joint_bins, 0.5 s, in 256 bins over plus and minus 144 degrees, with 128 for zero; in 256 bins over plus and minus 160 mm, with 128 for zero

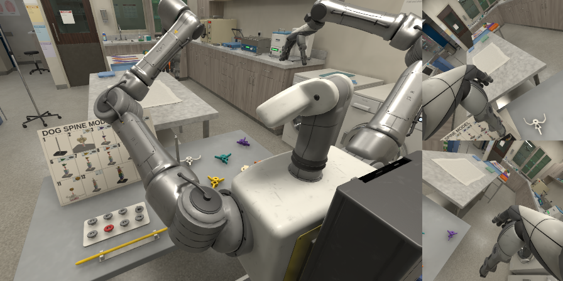R joints -4 138 32 95 125 -70 27, 540 -406 1224, 0 0 -100, 100 0 0, 104, tips 9 -10 133, 25 112 135, 7 113 135, -11 113 131. L joints 100 39 -38 90 67 -116 60, 664 88 1197, 0 0 -100, -100 0 0, 104, tips 9 10 133, 25 -112 135, 7 -113 135, -11 -113 131. Torso joints 530. Base. Camera -175 330 1394, 77 -37 -51, -43 -90 0

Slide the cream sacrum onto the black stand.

129 128 128 129 128 127 129 255 128 128 128 128 128 128 128 128 128 128 128 128 128 128 128 129 128 127 128 255 128 128 128 128 128 128 128 128 128 128 128 128 128 108 136 129
